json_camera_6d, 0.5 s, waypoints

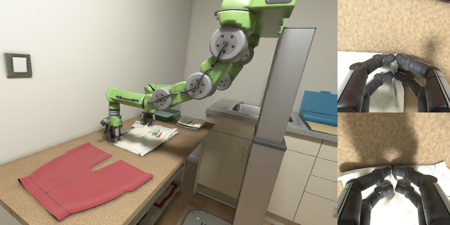R -151 85 1286, -11 95 28, 99 11 0, 0, tips 18 -10 144, 18 5 142, -18 8 143, -18 -8 143. L -308 154 994, -11 95 28, -87 -23 43, 0, tips 19 9 144, 18 -5 142, -18 -7 143, -18 8 143. Base. Camera 466, 10 -96 -28
{"right": {"position": [-0.151, 0.085, 1.286], "rotation": [0.030, -0.278, 0.960, 0.994, 0.112, 0.001], "gripper": 0.000, "thumb": [0.018, -0.010, 0.144], "index": [0.018, 0.005, 0.142], "middle": [-0.018, 0.008, 0.143], "ring": [-0.018, -0.008, 0.143]}, "left": {"position": [-0.308, 0.154, 0.994], "rotation": [-0.474, 0.200, -0.858, -0.874, -0.226, 0.430], "gripper": 0.000, "thumb": [0.019, 0.009, 0.144], "index": [0.018, -0.005, 0.142], "middle": [-0.018, -0.007, 0.143], "ring": [-0.018, 0.008, 0.143]}, "base": [0.000, 0.000, 0.000]}

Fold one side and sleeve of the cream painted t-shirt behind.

{"right": {"position": [-0.150, 0.090, 1.286], "rotation": [0.031, -0.276, 0.961, 0.994, 0.106, -0.002], "gripper": 0.000, "thumb": [0.018, 0.017, 0.127], "index": [0.018, -0.030, 0.116], "middle": [-0.018, -0.030, 0.116], "ring": [-0.018, 0.031, 0.115]}, "left": {"position": [-0.303, 0.160, 0.994], "rotation": [-0.473, 0.200, -0.858, -0.875, -0.216, 0.433], "gripper": 0.000, "thumb": [0.019, -0.019, 0.126], "index": [0.018, 0.029, 0.117], "middle": [-0.018, 0.030, 0.116], "ring": [-0.018, -0.030, 0.116]}, "base": [0.000, 0.000, 0.000]}
